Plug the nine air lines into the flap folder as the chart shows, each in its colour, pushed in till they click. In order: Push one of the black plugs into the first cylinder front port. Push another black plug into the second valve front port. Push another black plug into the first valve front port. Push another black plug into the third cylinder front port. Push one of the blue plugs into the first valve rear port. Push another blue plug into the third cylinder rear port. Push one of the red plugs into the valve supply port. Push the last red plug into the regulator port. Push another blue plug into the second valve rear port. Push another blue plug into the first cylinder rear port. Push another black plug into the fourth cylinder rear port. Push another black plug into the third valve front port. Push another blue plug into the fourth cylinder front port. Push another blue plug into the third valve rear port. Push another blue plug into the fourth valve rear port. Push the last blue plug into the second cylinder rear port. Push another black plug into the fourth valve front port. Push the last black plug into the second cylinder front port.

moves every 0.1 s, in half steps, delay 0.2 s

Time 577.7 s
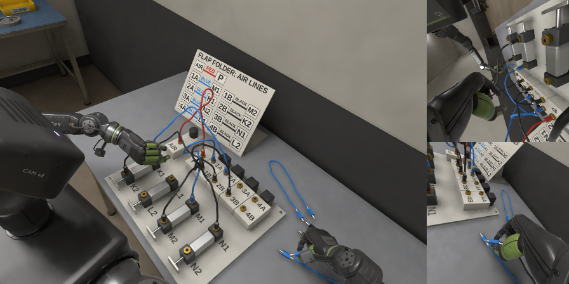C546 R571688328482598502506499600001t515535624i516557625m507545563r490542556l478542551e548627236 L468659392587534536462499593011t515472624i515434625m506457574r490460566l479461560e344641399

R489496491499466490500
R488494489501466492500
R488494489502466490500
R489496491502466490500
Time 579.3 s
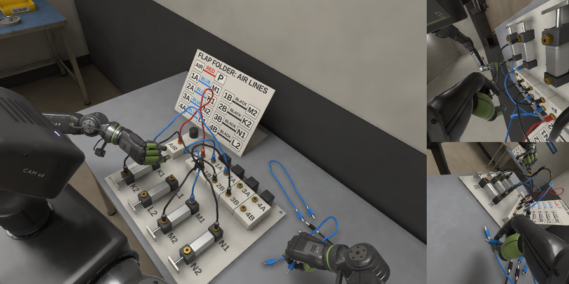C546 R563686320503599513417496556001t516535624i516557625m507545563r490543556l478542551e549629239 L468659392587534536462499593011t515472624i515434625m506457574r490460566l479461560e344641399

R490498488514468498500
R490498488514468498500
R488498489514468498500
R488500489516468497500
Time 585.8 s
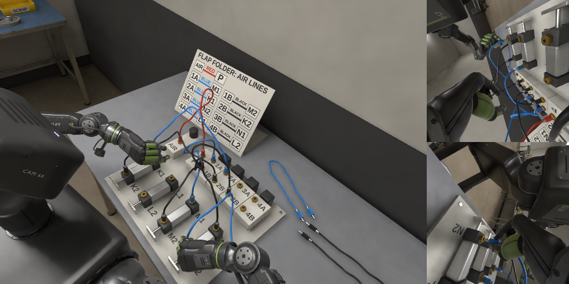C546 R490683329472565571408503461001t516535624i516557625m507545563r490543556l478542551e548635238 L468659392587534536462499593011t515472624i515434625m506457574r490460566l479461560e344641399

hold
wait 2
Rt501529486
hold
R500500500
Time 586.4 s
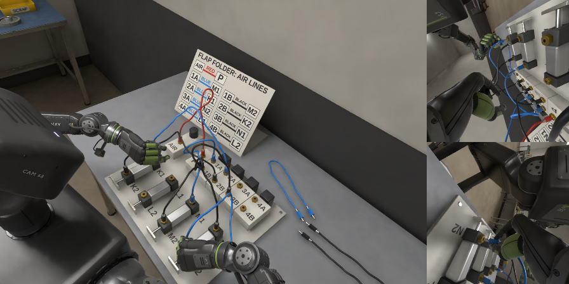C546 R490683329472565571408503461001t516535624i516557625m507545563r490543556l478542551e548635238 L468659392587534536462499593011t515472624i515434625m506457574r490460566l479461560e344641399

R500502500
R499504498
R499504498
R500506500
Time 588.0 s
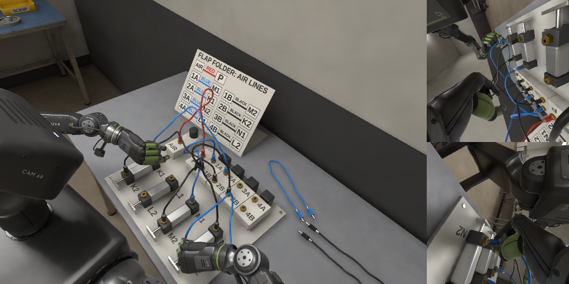C546 R490687329469565570408499460000t513536623i516557625m507545563r490543556l478542551e548637238 L468659392587534536462499593011t515472624i515434625m506457574r490460566l479461560e344641399

R501520502497500505500t507528487
R503520503497500505500
R500516503
Re502502509
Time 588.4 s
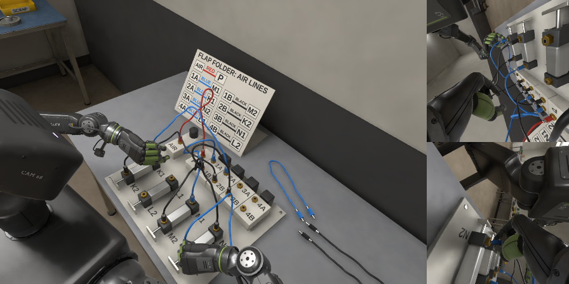C546 R490689328466564569408494460000t508537622i516557625m507545563r490543556l478542551e548638239 L468659391587534536462499593011t515472624i515434625m506457574r490460566l479461560e344641399

hold
hold
R501516504497500500500
R501518504496500501500
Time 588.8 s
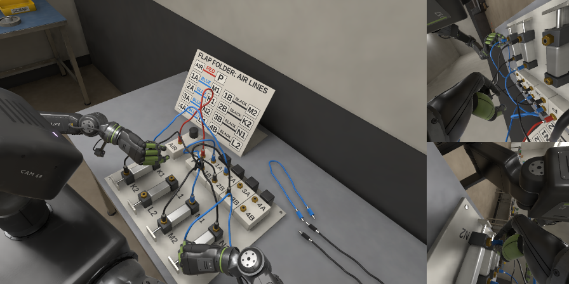C546 R490689328466564569408494460000t507537622i516557625m507545563r490543556l478542551e548637239 L468659391587534536462499593011t515472624i515434625m506457574r490460566l479461560e344641399

R501520504495500504500
R502520506
R501518504
R501516504
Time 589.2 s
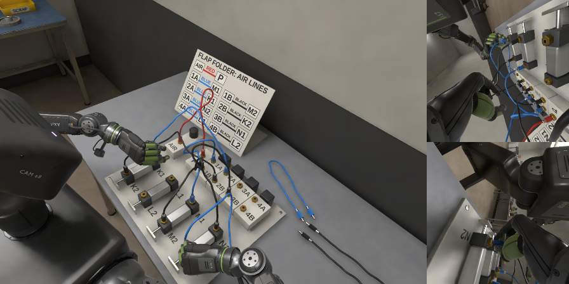C546 R490690328464564568409491460000t505538622i516557625m507545563r490543556l478542551e548638239 L468659391587534536462499593011t515472624i515434625m506457574r490460566l479461560e344641399

R501516504
hold
R501514504t510520493i504477490
R501508504t503507498i501492497
R501500504t500499500i500501500
Rt500497500i499503500
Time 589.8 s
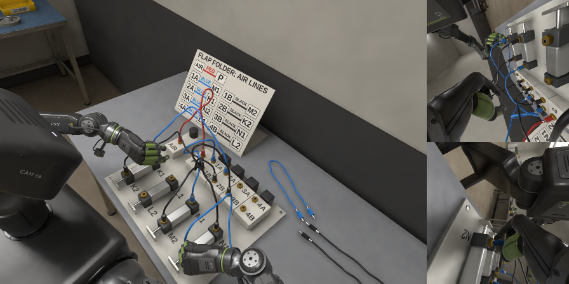C546 R490690328464564568409490460000t505538622i516557625m507545563r490543556l478542551e548639240 L468659391587534536462499593011t515472624i515434625m506457574r490460566l479461560e344641399

R500496503t500495500i499504500
R496480501505500488500t506493502i499505500m500498503r500498504l500498504
R494462500509500477500t508494502i499505500m500499503r500499504l500499503
R495462497507500484500t508496502i500503500m500499507r500498507l501498506
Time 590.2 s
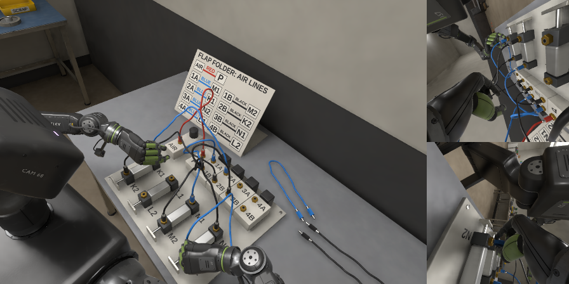C546 R491690329464564568409491461004t504534622i516561625m507545563r490543556l478542551e548639240 L468659392587534536462499593011t515472624i515434625m506457574r490460566l479461560e343641399

R497474497t505499501m500500504
R499488498r500500503l500500503
R500496500500500500500t502500500m499500502r500500502l500500502
Rt501500500r500500502l500500502
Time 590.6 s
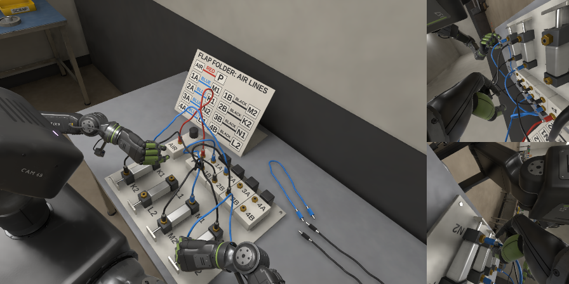C546 R490683329471565571408503460012t513528624i515566625m507544569r490540563l479539557e548634238 L468659392587534536462499593011t515472624i515434625m506457574r490460566l479461560e343641399

Rt501505500i500496500m499500505r500499502l501499502
Rt500504500m500500504
Rt500504500i500496500r500500501
Rt500504500i500495500
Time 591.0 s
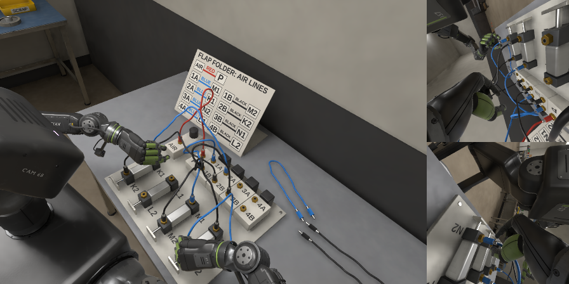C546 R490683329472565571408503461010t515529624i515565625m506543571r490540565l478539559e548634238 L468659392587534536462499593011t515472624i515434625m506457574r490460566l479461560e344641399

hold
Rt500504500i500495500
Rt500499500i501495500
Ri501495500
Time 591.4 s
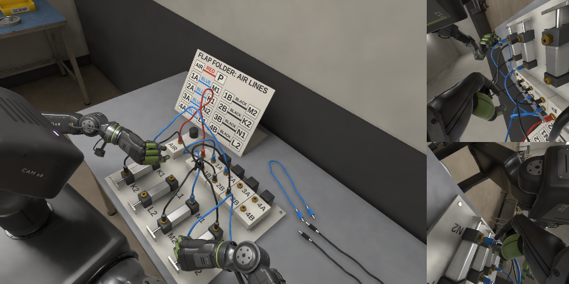C546 R490683329471565571408503461002t515534624i516559626m506543574r490540566l479539560e548634238 L468659392587534536462499593011t515472624i515434625m506457574r490460566l479461560e344641399

Rt501504499i501496499
Rt502516495i502488495m500500497r500500498l500500498
Rt502521493i503482492r500500497
Rt501517495i502486494m500500497l501500497
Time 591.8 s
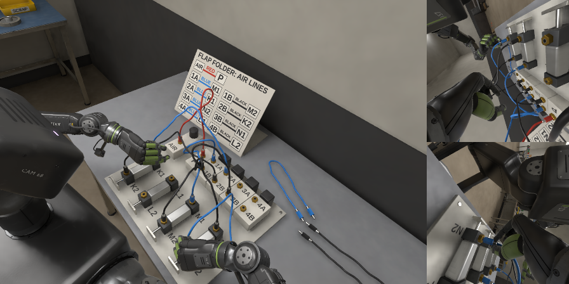C546 R490683329471565571408503460001t515534624i516556626m506543574r490540566l479539560e548634238 L468659392587534536462499593011t515472624i515434625m506457574r490460566l479461560e344641399

Rt501512496i502489496m500500497r500500497
Rt501512496m500500497r500500497l501501497
R499502498m500500497
R499506498m500500497r500500497l500500498
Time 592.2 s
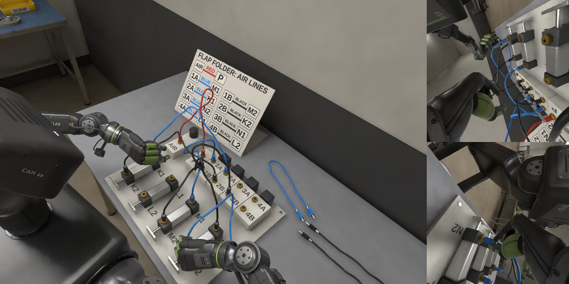C546 R490683329471565571408503461000t515536624i516555625m506544571r490540563l479539557e548634238 L468659392587534536462499593011t515472624i515434625m506457574r490460566l479461560e344641399

R499512498t501514496i502487495m500500497l500500498
R500516500t502516494i503484493m500500497r500501497l500500498
R501520502t503519493i503482492m500500497l500501498
R501524502t504522492i504479491m500500497r500501498
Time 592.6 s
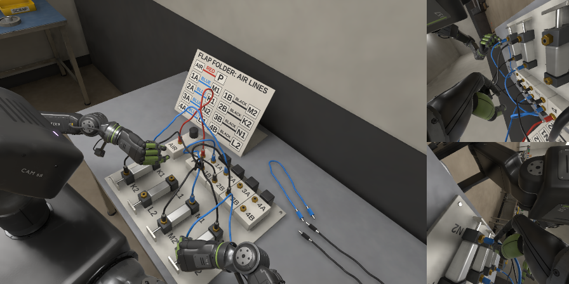C546 R490684329471564571408503460000t514537624i516555625m506544567r490540560l479539554e548634238 L468659392587534536462499593011t515472624i515434625m506457574r490460566l479461560e344641399

R501522502t504524490i504477489m500501498r500501498l500501499
Rt504521492i504480491r500501499l500501499
Rt504515495i503486495m500501501l500501500
Rt503509497i501491497m500500502r500501501l500500501
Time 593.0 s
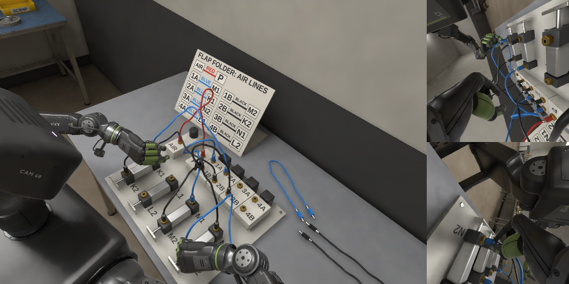C546 R490685328471564571408503460000t513537624i516555625m506544564r490541557l479541552e548635238 L468659391587534536462499593011t515472624i515434625m506457574r490460566l479461560e344641399

Rt503507498i501493498m500499504r500500503l500499503
R503514503
R500498506t507510498i502491497m500499503r500499503l501499503
R498492504t507511497i502489496
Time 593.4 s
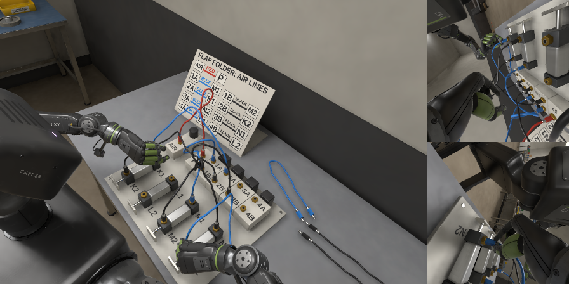C546 R490686328471564571408503461000t509536624i516556626m506544565r490542558l478541553e548635238 L468659391587534536462499593011t515472624i515434625m506457574r490460566l479461560e344641399

R498488504
R500490503t505513496i502487495
Rt503514496i502486495m500500499r500500499l500500499
R500496500t501509498i501492498
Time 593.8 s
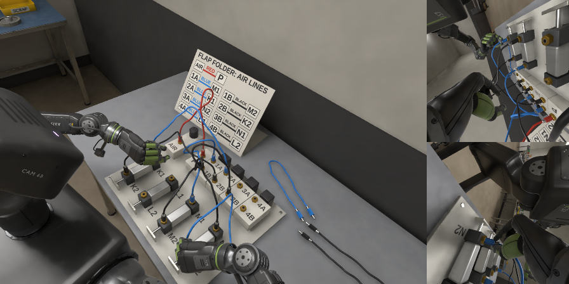C546 R490685329471565570408502460000t513536624i517556626m506543568r490541561l479540555e548635238 L468659392587534536462499593011t515472624i515434625m506457574r490460566l479461560e344641399

Rt500508498i500493498m500500501r499500500l500501500
Rt501509497i501491497l500500501
R498500501t500508497i501493497r500500501
Rt500501499i500500499m500500502r500500502l500500502
Rt500494500i499508500m500500504l500500502
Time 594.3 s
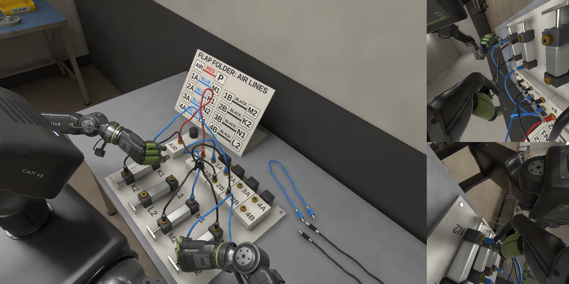C546 R490684329471565570408503460000t515536624i516555626m506543569r490541561l479540555e548635238 L468659392587534536462499593011t515472624i515434625m506457574r490460566l479461560e344641399

R500500500t500491500i499511500m500500505r500500502l500500503
Rt500491500i499511500m500500502r500500502
Rt500495500i500506500m500500502r500500502
Ri500502500r500500502
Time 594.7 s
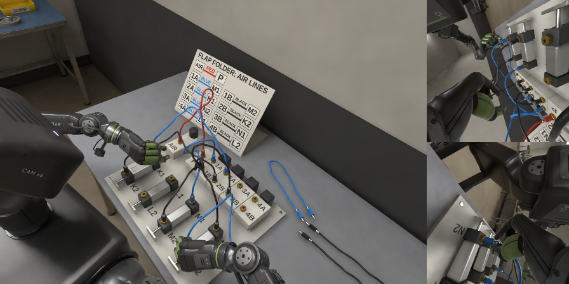C546 R490684329472565571408503461009t515530624i515563625m507543574r490541563l478540558e548635238 L468659392587534536462499593011t515472624i515434625m506457574r490460566l479461560e344641399

Rl500499501
Rr500499501
Rr500499501
R500496494l501500500
R505492485
R507490478
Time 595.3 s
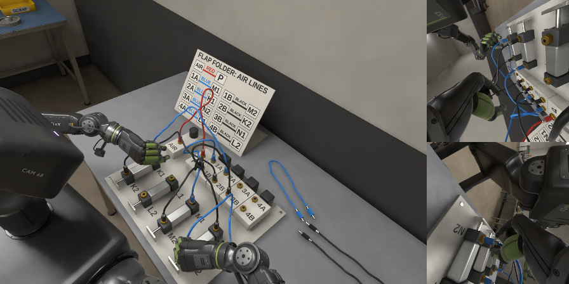C546 R490684329471565571408503460014t515527624i515567625m507543575r490540566l478539560e548635238 L468659392587534536462499593011t515472624i515434625m506457574r490460566l479461560e344641399

R508490475
R514488467
R524486451
R523486454
